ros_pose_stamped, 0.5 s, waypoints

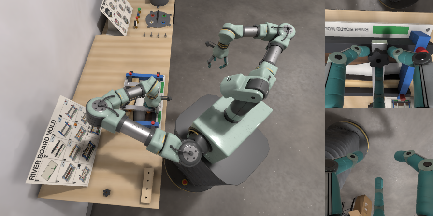R 334 -355 170, 0 1 -100, -29 -96 -1, 64, tips 0 -40 147, 35 20 147, -35 20 146. L 379 120 98, 0 0 -100, -97 23 0, 37, tips 0 26 146, 23 -13 146, -23 -13 147. Base. Camera 6 358 1002, 34 -27 -90, -65 -76 -1
right_pose: {position: {x: 0.3343, y: -0.3552, z: 0.1696}, orientation: {x: -0.989, y: 0.145, z: 0.000, w: 0.003}}
right_gripper: {position: 0.0640}
right_thumb: {thumb_x: 0.0000, thumb_y: -0.0400, thumb_z: 0.1469}
right_index: {index_x: 0.0347, index_y: 0.0200, index_z: 0.1468}
right_middle: {middle_x: -0.0347, middle_y: 0.0200, middle_z: 0.1465}
left_pose: {position: {x: 0.3793, y: 0.1205, z: 0.0983}, orientation: {x: -0.620, y: 0.785, z: 0.001, w: 0.001}}
left_gripper: {position: 0.0369}
left_thumb: {thumb_x: 0.0000, thumb_y: 0.0261, thumb_z: 0.1464}
left_index: {index_x: 0.0232, index_y: -0.0135, index_z: 0.1464}
left_middle: {middle_x: -0.0230, middle_y: -0.0130, middle_z: 0.1467}
base: {forward: 0.0000, left: 0.0000, turn_left: 0.000}

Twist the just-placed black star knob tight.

right_pose: {position: {x: 0.3343, y: -0.3551, z: 0.1696}, orientation: {x: -0.989, y: 0.145, z: 0.000, w: 0.002}}
right_gripper: {position: 0.0639}
right_thumb: {thumb_x: 0.0000, thumb_y: -0.0408, thumb_z: 0.1464}
right_index: {index_x: 0.0351, index_y: 0.0202, index_z: 0.1465}
right_middle: {middle_x: -0.0352, middle_y: 0.0204, middle_z: 0.1465}
left_pose: {position: {x: 0.3793, y: 0.1197, z: 0.0979}, orientation: {x: -0.955, y: 0.298, z: 0.000, w: 0.002}}
left_gripper: {position: 0.0493}
left_thumb: {thumb_x: 0.0000, thumb_y: 0.0323, thumb_z: 0.1464}
left_index: {index_x: 0.0285, index_y: -0.0165, index_z: 0.1464}
left_middle: {middle_x: -0.0284, middle_y: -0.0161, middle_z: 0.1467}
base: {forward: 0.0000, left: 0.0001, turn_left: 0.000}
